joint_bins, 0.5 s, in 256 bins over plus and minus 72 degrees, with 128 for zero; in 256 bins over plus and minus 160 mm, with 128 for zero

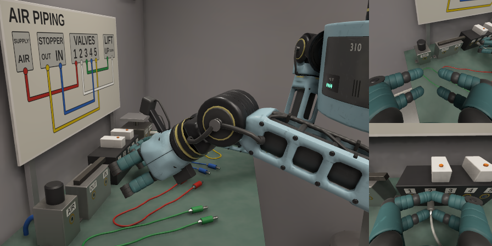R joints 8 -6 -14 99 -38 -51 126, 617 -181 57, 88 -24 -41, -26 -96 0, 0, tips 19 -3 109, 19 6 110, -19 10 110, -19 -9 110. L joints 37 50 -35 106 64 -51 88, 598 172 153, 65 -50 -57, -61 -79 0, 22, tips 19 19 109, 19 -19 109, -19 -19 109, -19 19 109. Torso joints 705. Base. Camera 561 695 380, -11 -96 -25, -99 11 0

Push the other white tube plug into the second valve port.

129 128 129 127 128 129 128 0 128 128 128 128 128 128 128 128 128 128 128 128 128 128 128 128 128 128 128 50 128 128 128 128 128 128 128 128 128 128 128 128 128 128 128 128
